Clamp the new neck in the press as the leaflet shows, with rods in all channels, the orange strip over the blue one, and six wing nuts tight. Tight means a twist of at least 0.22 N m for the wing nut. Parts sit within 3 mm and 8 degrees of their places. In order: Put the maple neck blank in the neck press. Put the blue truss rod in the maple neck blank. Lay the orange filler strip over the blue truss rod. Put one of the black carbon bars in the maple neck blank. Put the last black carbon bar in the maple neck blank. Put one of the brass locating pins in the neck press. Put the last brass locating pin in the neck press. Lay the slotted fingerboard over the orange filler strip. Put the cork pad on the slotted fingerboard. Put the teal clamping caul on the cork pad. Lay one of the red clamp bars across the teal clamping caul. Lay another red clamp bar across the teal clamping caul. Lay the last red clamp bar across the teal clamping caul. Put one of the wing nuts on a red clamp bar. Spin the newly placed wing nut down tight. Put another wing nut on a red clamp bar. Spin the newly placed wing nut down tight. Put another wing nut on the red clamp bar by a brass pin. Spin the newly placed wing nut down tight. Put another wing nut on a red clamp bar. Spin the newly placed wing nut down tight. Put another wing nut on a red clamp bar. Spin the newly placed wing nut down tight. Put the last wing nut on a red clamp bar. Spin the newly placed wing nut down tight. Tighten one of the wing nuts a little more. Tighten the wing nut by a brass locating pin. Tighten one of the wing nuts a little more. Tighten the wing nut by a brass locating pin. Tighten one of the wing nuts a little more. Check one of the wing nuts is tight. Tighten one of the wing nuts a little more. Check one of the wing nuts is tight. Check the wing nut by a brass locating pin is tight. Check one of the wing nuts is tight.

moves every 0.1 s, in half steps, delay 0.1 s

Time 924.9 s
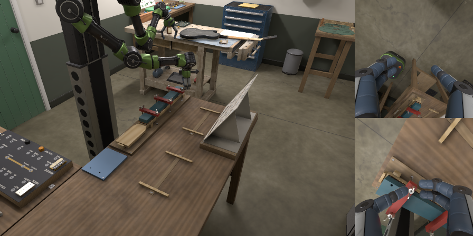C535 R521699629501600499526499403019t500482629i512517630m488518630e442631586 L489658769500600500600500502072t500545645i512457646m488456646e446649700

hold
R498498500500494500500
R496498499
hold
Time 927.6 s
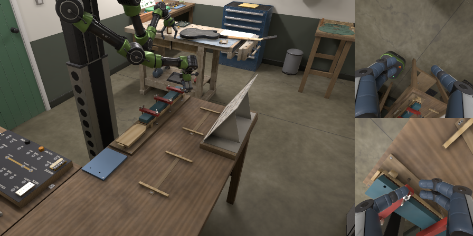C535 R521704627501600499537499407019t500482629i512517630m488518630e447626587 L489658769500600500600500502072t500545645i512457646m488456646e446649701

R489498485500512500500
R491498486500518500500t500499500
R489498487500524500500
R489500487500530500500
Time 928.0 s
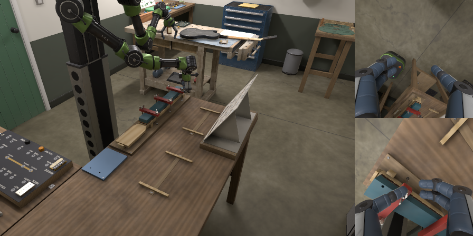C535 R520704625501600499530499405021t500479630i512517630m488518630e444629585 L489658769500600500600500502072t500545645i512457646m488456646e446649701

R486500489500532500500t500503499
R486500489500534500500
R484500488500532500500t500505499
R484500488500532500500
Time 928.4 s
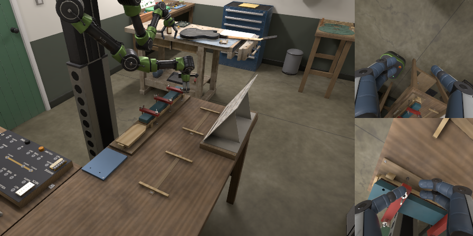C535 R520704625501600499511499401023t500477631i512517630m488518630e439634584 L489658769500600500600500502072t500545645i512457646m488456646e446649700

R484500490500532500500t500507498
R482502490500534500500t500508497
R482502490500534500500t500509496
R480502487500532500500t500510495
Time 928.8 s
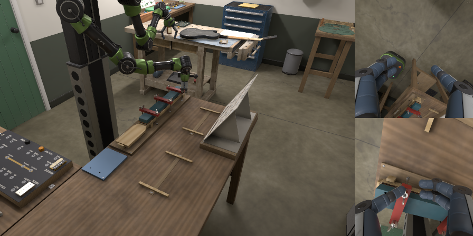C535 R519703624501600499492499400024t500476632i512517630m488518630e434638583 L489658769500600500600500502072t500545645i512457646m488456646e445649700

R480502487500532500500t500511495
R480502489500532500500t500512494
R495498497500500500500t500514494
Rt500515493
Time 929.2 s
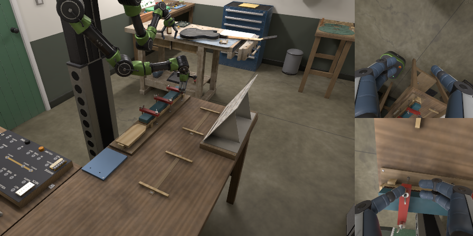C535 R518703624500600499474499403025t500475632i512517630m488518630e430642582 L489658769500600500600500502072t500545645i512457646m488456646e445649700

Rt500515493
Rt500514492
Rt500514492
Rt500514492
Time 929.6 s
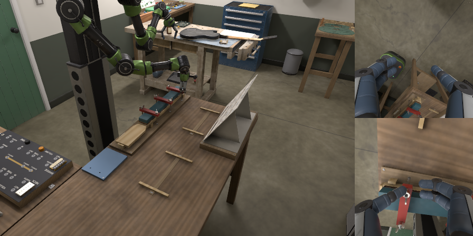C535 R518703625500600499480499402022t500478631i512517630m488518630e431641582 L489658769500600500600500502072t500545645i512457646m488456646e445649700

Rt500514492
Rt500514492
R492496490t500514492
R492496488500502498500t500514492
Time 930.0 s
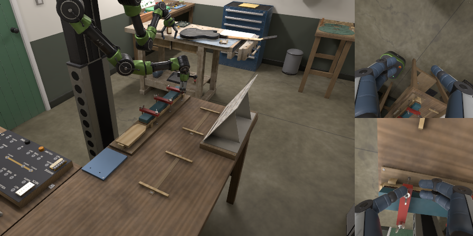C535 R518703625500600499480499402021t500480630i512517630m488518630e431640582 L489658769500600500600500502072t500545645i512457646m488456646e445649700

R491496488500504498500t500514492
hold
R489496485502504500500
R489496485502504500500t500515491
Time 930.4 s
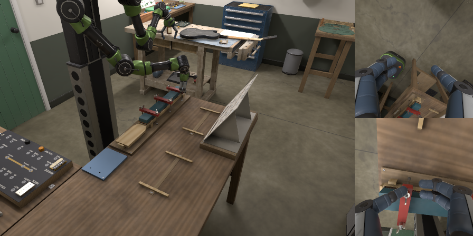C535 R518703625501600499478499402021t500480630i512517630m488518630e430641582 L489658769500600500600500502072t500545645i512457646m488456646e445649700

R488496483502504500500
R488498483500504500500
hold
hold
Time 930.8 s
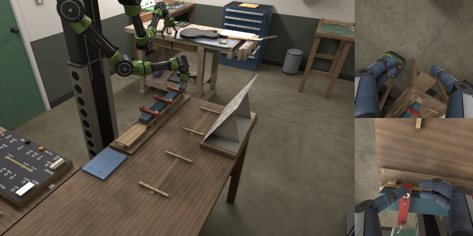C535 R518703624501600499475499403021t500480630i512517630m488518630e430642582 L489658769500600500600500502072t500545645i512457646m488456646e445649700

Rt500516490
hold
hold
hold
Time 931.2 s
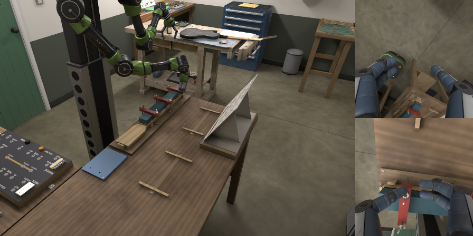C535 R518703624501600499475499403020t500480630i512517630m488518630e430642582 L489658769500600500600500502072t500545645i512457646m488456646e445649700

hold
hold
Rt500516489
hold
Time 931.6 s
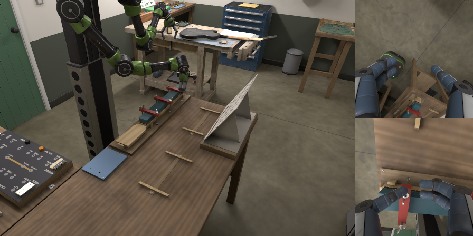C535 R518703624501600499475499403020t500480630i512517630m488518630e430642582 L489658769500600500600500502072t500545645i512457646m488456646e445649700

Rt500517489
hold
hold
R489496487
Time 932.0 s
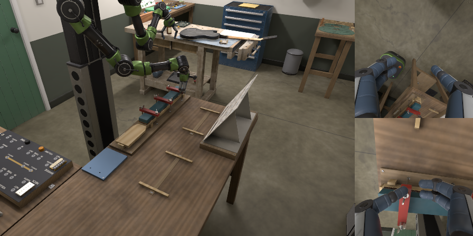C535 R518704624501600499475499403020t500481629i512517630m488518630e430642582 L489658769500600500600500502072t500545645i512457646m488456646e445649700

R489496487502506500500
R487496487502512500500
R485496486502516498500
R485494486500516498500
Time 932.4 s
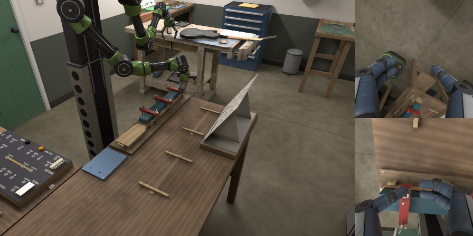C535 R518704624500600499471499404020t500481629i512517630m488518630e429642582 L489658769500600500600500502072t500545645i512457646m488456646e445649700

R483496486500516498500
R482496488500518500500
R482498488502518500500t500516490
R482498488502516500500
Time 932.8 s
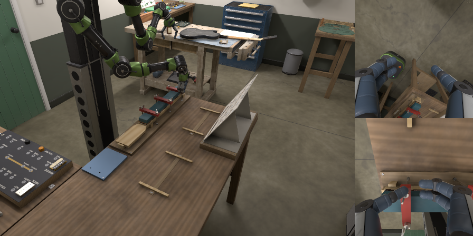C535 R517703624501600498461499408019t500481629i512517630m488518630e426644581 L489658769500600500600500502072t500545645i512457646m488456646e445649700

hold
hold
hold
hold
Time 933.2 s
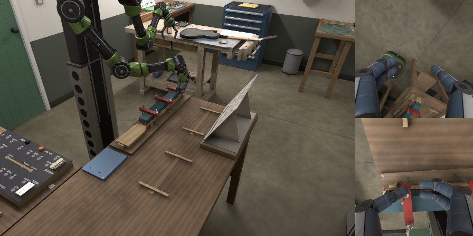C535 R517703623500600499456499410019t500481629i512517630m488518630e425645581 L489658769500600500600500502072t500545645i512457646m488456646e445649700

hold
hold
Rt500516491
hold
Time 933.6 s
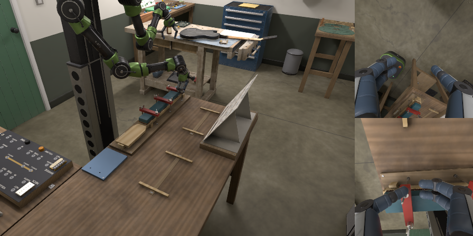C535 R517703623500600499455499410019t500481629i512517630m488518630e425645581 L489658769500600500600500502072t500545645i512457646m488456646e445649700

hold
R486498491500500500500
R484498490500506500500t500515491
R484498490500510500500
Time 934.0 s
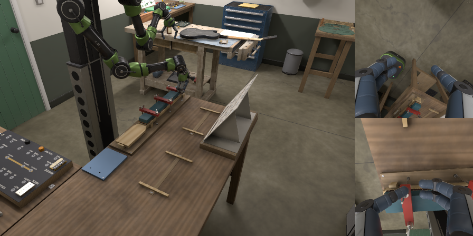C535 R517703623500600499455499411019t500481629i512517630m488518630e425645581 L489658769500600500600500502072t500545645i512457646m488456646e445649700

R482498490500514500500
R482498490502516498500
R482498490502516498500
R481498492500516500500
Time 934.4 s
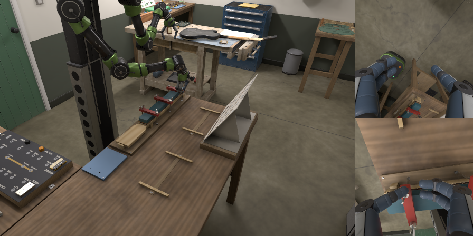C535 R516703623500600499448499415019t500481630i512517630m488518630e424645581 L490658769500600500600500502072t500545645i512457646m488456646e445649700

R482498490500516500500
R480498489500516500500
R480498489500516500500
R479500491500516500500
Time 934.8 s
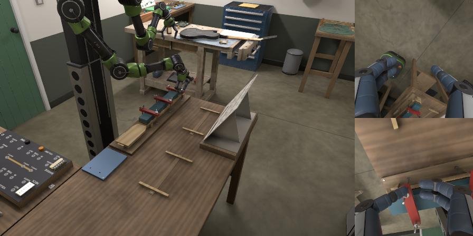C535 R516703623500600499439499420020t500481630i512517630m488518630e422646581 L490658769500600500600500502072t500545645i512457646m488456646e445649700

R479500491500516500500
R479500491502516498500
R477500491500516498500
R477500491500516500500t500516489
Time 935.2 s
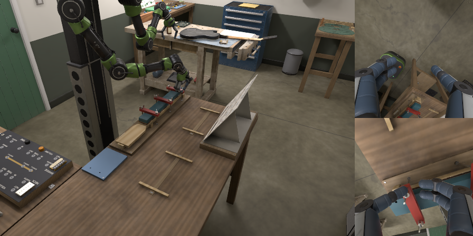C535 R515703623500600499432499427020t500480630i512517630m488518630e421647581 L490658769500600500600500502072t500545645i512457646m488456646e445649700

hold
Rt500517489
hold
Rt500518488
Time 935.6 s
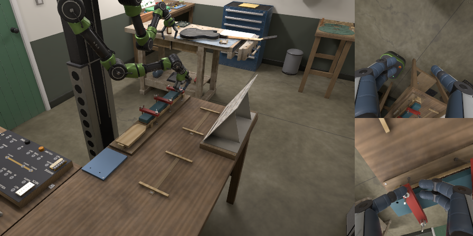C535 R515703623500600499427499431022t500479630i512517630m488518630e420647581 L490658769500600500600500502072t500545645i512457646m488456646e445649700

hold
Rt500519488
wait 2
R494500499500496500500t500519487
R505496503500492500500t500520487
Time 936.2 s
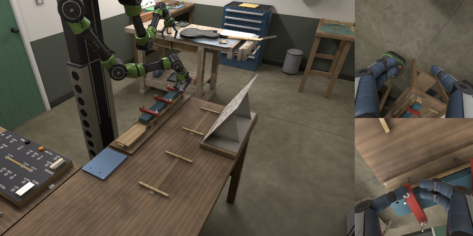C535 R515703623500600498427499431021t500479630i512517630m488518630e420647582 L490658769500600500600500502072t500545645i512457646m488456646e445649700

R507488506502486498500
R507476504502482498500
R502474500502480498500t500510493
R500472500500476498500t500508494
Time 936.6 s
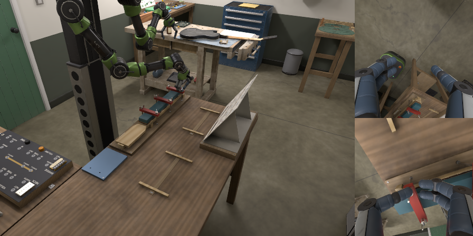C535 R517701624500600499433499426008t500492623i512517630m488518630e423646582 L489658769500600500600500502072t500545645i512457646m488456646e445649700

R501476504500470498500t500492506
R501484506500462500500t500485510
R495490511500456500500t500485509
R489492514500454500500t500491505
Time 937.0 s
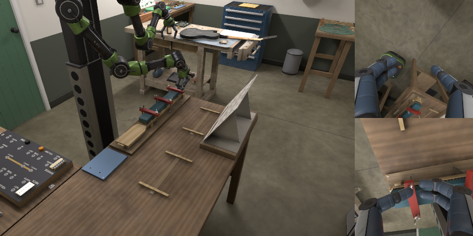C535 R517698625501600499447499415013t500487626i512517630m488518630e425644582 L489658769500600500600500502072t500545645i512457646m488456646e446649700

R480494516500454500500t500496502
R473496518500454500500
R468496522500454500500
R464496525502454500500
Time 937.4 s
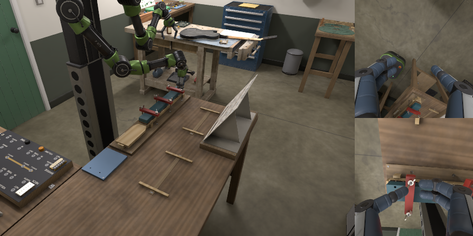C535 R514697628501600499472499404019t500481629i512517630m488518630e427643583 L489658769500600500600500502072t500545645i512457646m488456646e446649701

R461496528502454502500
R459498528500454502500
R457498527500454500500
R453498524500456500500
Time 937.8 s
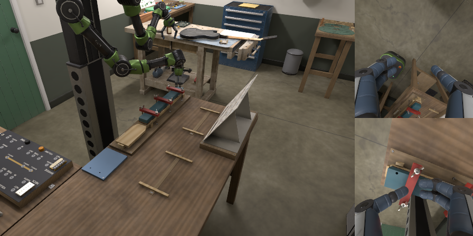C535 R508697633501600499498499400019t500481629i512517630m488518630e426643584 L489658769500600500600500502072t500545645i512457646m488456646e446649700

R452498522500456500500
R452498520500454500500
R457498519500454500500
R459498517500454502500
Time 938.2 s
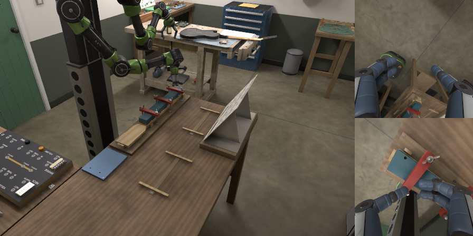C535 R501697637502600499524499403019t500481629i512517630m488518630e424644586 L489658769500600500600500502072t500545645i512457646m488456646e446649701

R459500517500454502500
R462502516500454502500
R469502511502454500500
R473502508502454500500
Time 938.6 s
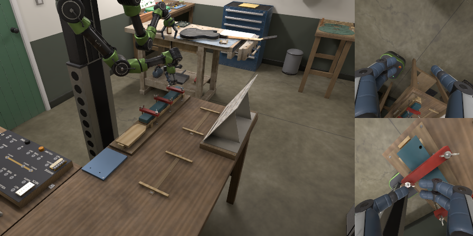C535 R494697639501600500549499413019t500481629i512517630m488518630e424644587 L489658769500600500600500502072t500545645i512457646m488456646e446649700

R480504506500454500500
R487506503500458500500
R492504500500470500500
hold
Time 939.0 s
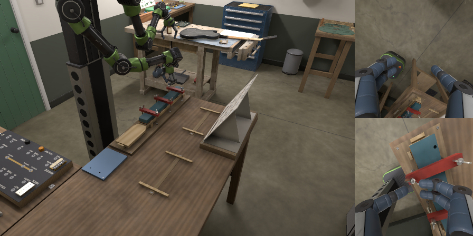C535 R492698641501600500570499428019t500481629i512517630m488518630e425643589 L489658769500600500600500502072t500545645i512457646m488456646e446649700

hold
hold
hold
R498500500500498500500
R498504502500494500500
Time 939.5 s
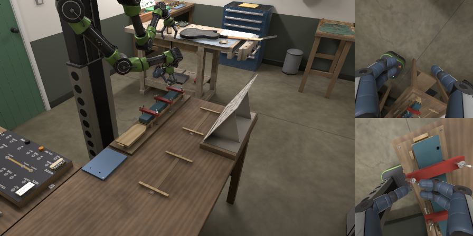C535 R491699640501600501573500432019t500481629i512517630m488518630e426642590 L489658769500600500600500502072t500545645i512457646m488456646e446649700

R498508502
R496512499500494500500
R496514499
R496514499
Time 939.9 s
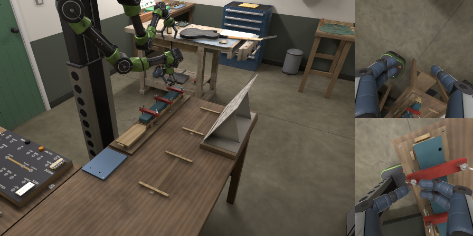C535 R492700641501600501575500434019t500481629i512517630m488518630e426642590 L489658769500600500600500502072t500545645i512457646m488456646e446649700

R496514499
R498514500
R498514500
R498510500
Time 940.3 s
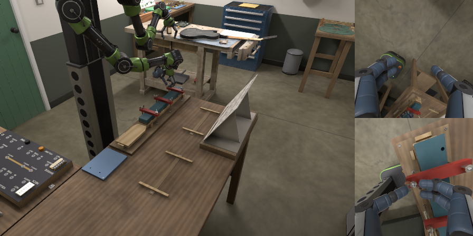C535 R491703641501600501576500434019t500481629i512517630m488518630e427641590 L489658769500600500600500502072t500545645i512457646m488456646e446649700

R496506499
hold
hold
hold
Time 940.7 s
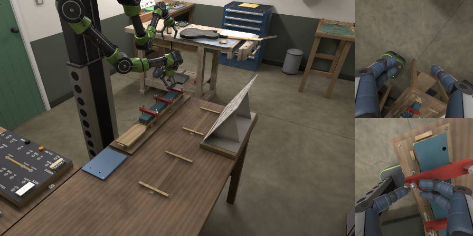C535 R491704641501600501576500434019t500481629i512517630m488518630e427641590 L489658769500600500600500502072t500545645i512457646m488456646e446649700

R498498500500508500500t500502500i500498500m500498500
R498498500500516500500t500502499i500499499
R498498500500522500500t500507496i500495498m500495498
R496498499500524500500t500502499i500498500m500498499
R496498499500524500500t500506497i500495499m500495498
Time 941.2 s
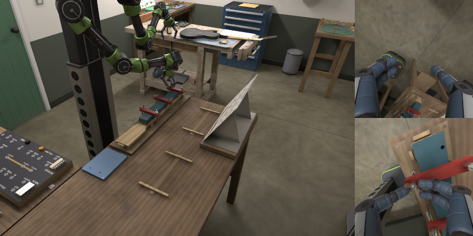C535 R491704641501600500571500429015t500484628i512516629m488516630e426642590 L489658769500600500600500502072t500545645i512457646m488456646e446649700

R498498500500524500500t500509495i500493497m500493497
R498498500500524500500t500498502i500501501m500501501
R498498500500524500500t500496504i500503502
R498498500500524498500t500494505i500504503
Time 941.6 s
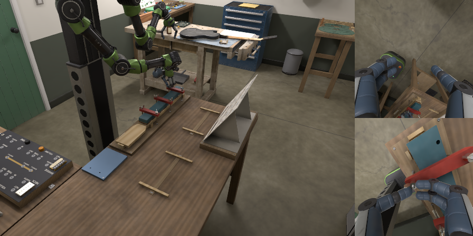C535 R491704641501600500560500420005t500489626i512512629m488510628e424644589 L489658769500600500600500502072t500545645i512457646m488456646e446649700

R496500501500522498500t500495504i500504502
R496500501500516500500t500495503
R496502501500510500500i500504501
hold
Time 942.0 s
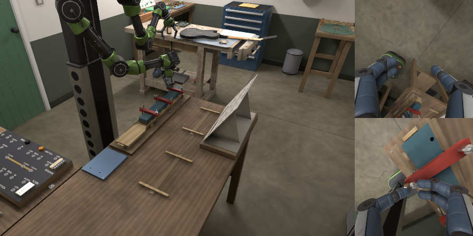C535 R491704641501600500550500414013t500484630i512514631m488514630e421645587 L489658769500600500600500502072t500545645i512457646m488456646e446649700

Rt500497501
hold
hold
R498500500500506500500t500499500
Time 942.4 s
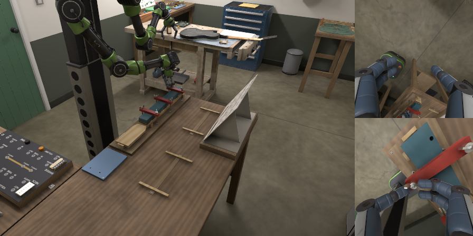C535 R491704641501600500549500413016t500482631i512515630m488515630e421645587 L489658769500600500600500502072t500545645i512457646m488456646e446649700

R498500500500514500500
R498500500500518500500
R498500500500520500500t500501500
R498500500500520500500i500501501
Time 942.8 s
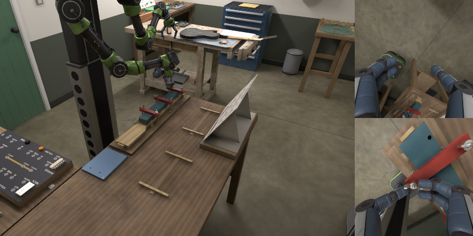C535 R491704641501600500544500410016t500482630i512516631m488515630e420646587 L489658769500600500600500502072t500545645i512457646m488456646e446649700

R498500500500520500500t500501499
Rt500501499
R498500500500510500500t500502499
Ri500500501
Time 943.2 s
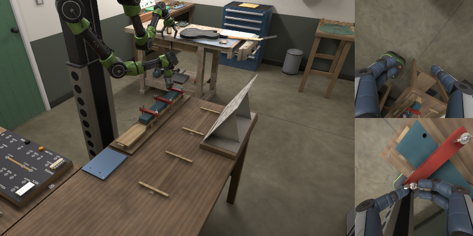C535 R491704641501600500534500406016t500482630i512516631m488515630e419647586 L489658769500600500600500502072t500545645i512457646m488456646e446649701

Rt500502499
Rt500502499
hold
hold
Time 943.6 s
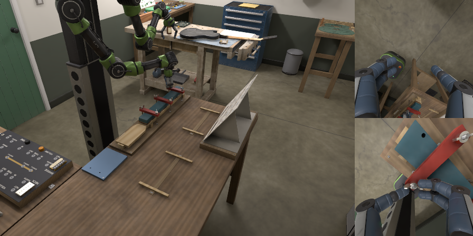C535 R491704641501600500533499405015t500483630i512516631m488515630e419647586 L489658769500600500600500502072t500545645i512457646m488456646e446649701

R498500498500506500500t500502499
R498498500500512500500t500503499i500499501
R498498500500518500500
R498498500500520500500i500499500
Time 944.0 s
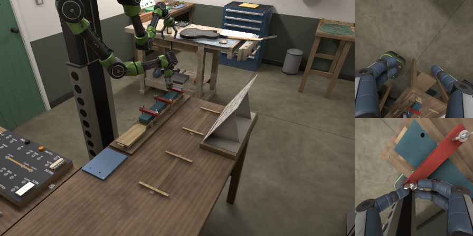C535 R491704641501600500530499405015t500483630i512516631m488515630e418647586 L489658769500600500600500502072t500545645i512457646m488456646e446649701

R498500500500522500500
R498500500500520498500t500503498
R498500500500516498500
hold
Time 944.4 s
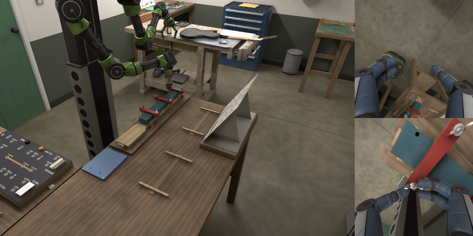C535 R491704642501600499519499402015t500483630i512516631m488515630e416648586 L489658769500600500600500502072t500545645i512457646m488456646e446649701

R498498498502504500500i500499499
hold
Ri500498499
hold
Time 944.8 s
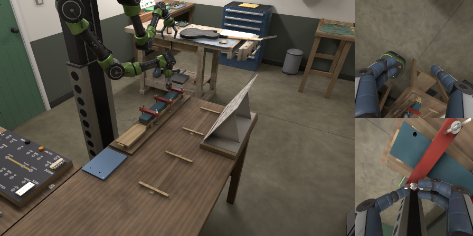C535 R491704642501600500516499401014t500484629i512516631m488515630e416648585 L489658769500600500600500502072t500545645i512457646m488456646e446649701

hold
R498498500500508500500
R500498500500514500500
R498498500500518500500
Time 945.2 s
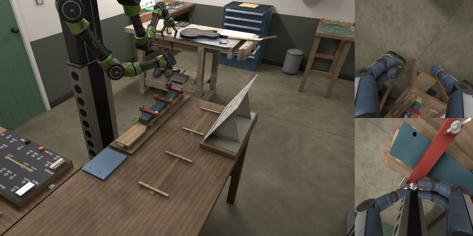C535 R491704642501600500515500401014t500484629i512515631m488515630e416649585 L489658769500600500600500502072t500545645i512457646m488456646e446649701

R498498500500520500500
R498498500500520500500
R500498500500520500500
Rt500503499
